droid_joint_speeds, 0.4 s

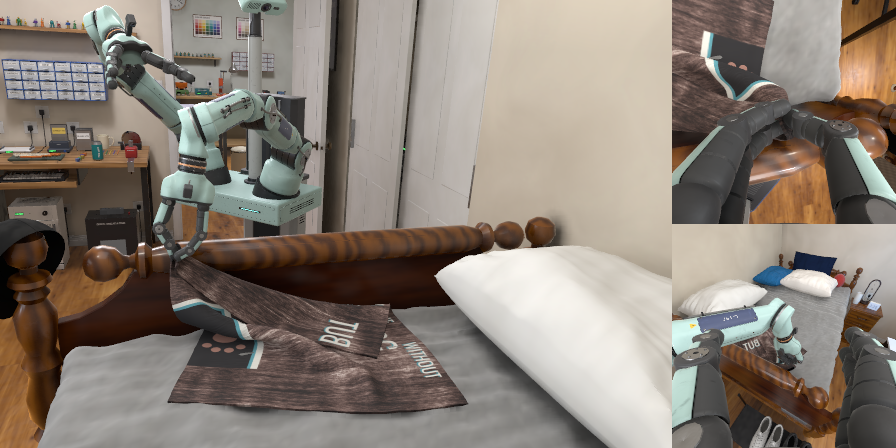R joints -10 52 55 52 -37 54 44, 710 242 1450, 30 87 -39, 94 -33 0, 152, tips 0 -92 177, 15 91 178, -15 91 178. L joints 4 56 -22 36 -20 84 94, 826 416 1091, 26 -2 -97, 67 -71 19, 0, tips 0 9 176, 15 0 177, -15 -7 179. Torso joints 578. Camera 1598 1186 1526, -85 -42 -32, -46 89 5

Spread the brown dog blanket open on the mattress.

[0.00, 0.00, 0.00, 0.00, 0.00, 0.00, 0.00, 0.00, 0.000, 0.000, 0.000, 0.000, 0.000, 0.000, 0.000, 0.000, 0.000, 0.11, 0.22, 0.11, 0.00, 0.19, -0.39, 0.11, 1.00, 0.000, 0.000, 0.000, 0.000, 0.000, 0.000, 0.000, 0.000, 0.000, 0.000]
